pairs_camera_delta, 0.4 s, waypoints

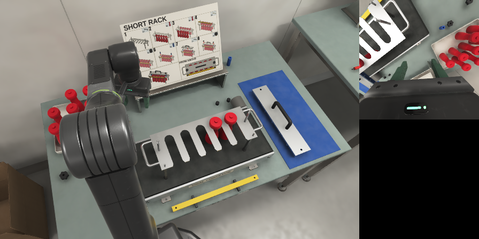R -151 -58 906, -1 50 86, -99 -14 7, 64. Base. Camera 1082, 1 -50 -87

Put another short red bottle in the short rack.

position x=-143 y=-4 z=+9 rotation rx=+0.2 ry=-7.6 rz=-12.6 | base forward=+0 left=+0 turn_left=+0.0
